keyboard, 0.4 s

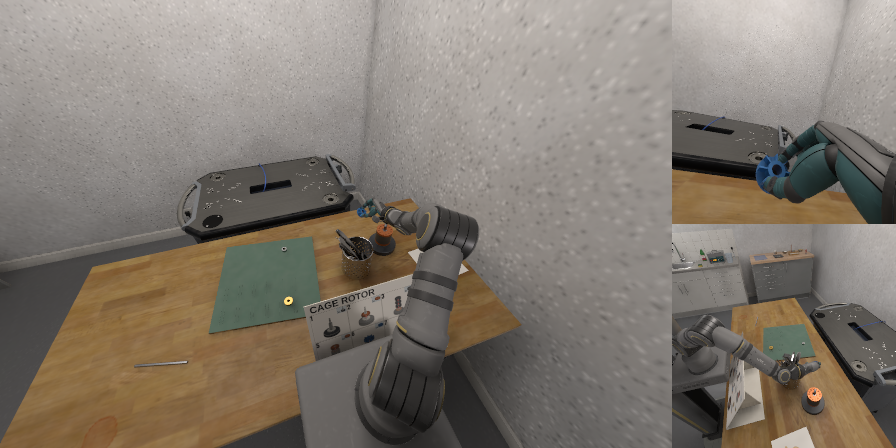R 110 604 675, -61 72 33, 6 -37 93, 10, tips 13 22 104, 13 52 105, 6 38 53. Base. Camera 817, 0 71 71, 100 0 0

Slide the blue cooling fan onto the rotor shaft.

> d74 f18 w1 k13 e4 l8 x10
